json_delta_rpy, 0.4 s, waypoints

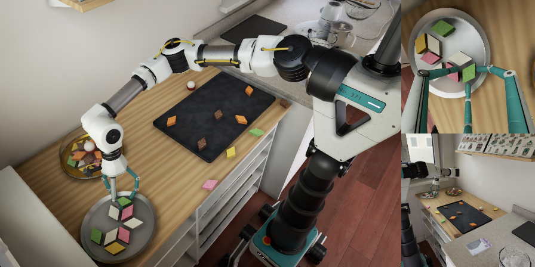R 545 -451 28, 16 16 -97, -68 -70 -23, 49, tips 0 -32 200, 27 15 199, -27 15 200. Base. Camera 699 83 915, -48 -47 -74, -70 71 0

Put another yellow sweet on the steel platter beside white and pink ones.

{"arm": {"position": {"x": -30.5, "y": -7.5, "z": 43.6}, "rotation": {"roll": 0.8, "pitch": 2.0, "yaw": -7.9}, "grip": 0.34, "thumb": {"thumb_x": 0.0, "thumb_y": -4.9, "thumb_z": 0.0}, "index": {"index_x": 4.8, "index_y": 3.3, "index_z": 0.0}, "middle": {"middle_x": -4.9, "middle_y": 2.4, "middle_z": 0.0}}}
